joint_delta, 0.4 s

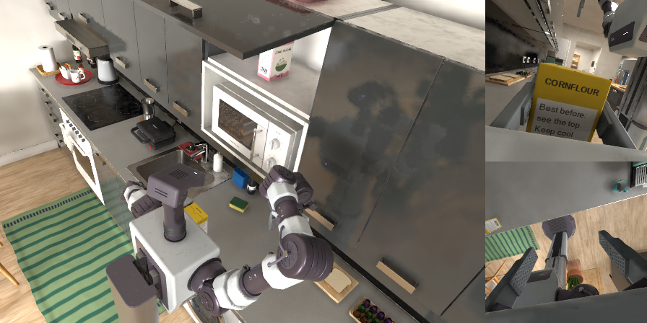R joints -12 146 61 117 -84 63 160, 328 -207 579, 0 0 -100, 0 -100 0, 104. L joints 16 59 -57 61 21 104 66, 360 334 188, 1 -96 26, -100 -1 -1, 70. Torso joints 923. Camera -297 -600 1459, 55 55 -63, 75 -66 9

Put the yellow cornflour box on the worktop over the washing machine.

R500499501502500500502500 L526388483301494598473486
